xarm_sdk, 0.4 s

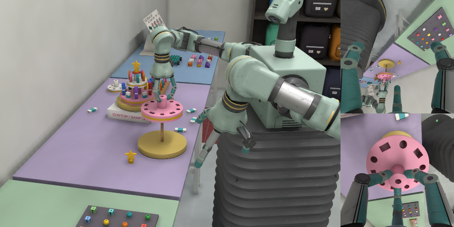R 425 -205 228, 0 1 -100, -52 86 1, 31, tips 0 -21 145, 19 13 145, -22 14 146. L 323 380 342, 17 -39 -91, 61 76 -22, 142, tips 0 82 147, 71 -41 147, -71 -41 147. Base. Camera 508 1228 831, -7 -90 -43, -100 8 1
right.set_servo_cartesian([425.1, -205.4, 228.3, 179.6, 0.5, -148.9])
right.set_gripper_position(185)
right.move_thumb(0.0, -21.0, 145.0)
right.move_index(19.4, 12.8, 145.5)
right.move_middle(-22.0, 13.9, 146.0)
left.set_servo_cartesian([323.1, 380.0, 341.6, -166.6, 21.5, 146.0])
left.set_gripper_position(850)
left.move_thumb(0.0, 82.0, 146.6)
left.move_index(71.1, -41.0, 146.5)
left.move_middle(-71.1, -41.1, 146.5)
base.move(0.0, 0.0, 0.0)

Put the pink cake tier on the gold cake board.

right.set_servo_cartesian([424.5, -205.7, 188.5, 179.6, 0.5, -148.9])
right.set_gripper_position(97)
right.move_thumb(0.0, 0.6, 133.3)
right.move_index(-12.6, 0.4, 126.4)
right.move_middle(10.9, -3.7, 125.0)
left.set_servo_cartesian([323.0, 380.1, 341.6, -166.6, 21.5, 146.0])
base.move(-0.1, 0.0, 0.0)
